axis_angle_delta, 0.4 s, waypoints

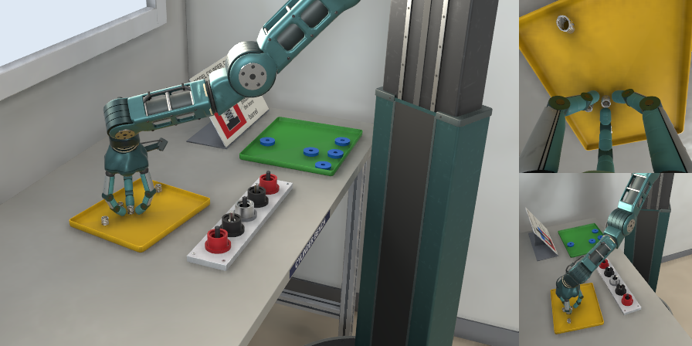R 459 -315 842, 0 0 -100, 44 90 0, 24, tips 0 -20 153, 18 10 153, -17 10 152. Base. Camera 1043 892 1576, -55 -71 -45, -79 61 1

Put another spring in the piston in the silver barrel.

position: 0.0 0.0 -0.1; gripper: 1.0; thumb: 0.0 0.9 0.0; index: -0.7 -0.4 0.0; middle: 0.5 -0.4 0.0
base: 0.0 0.0 0.0
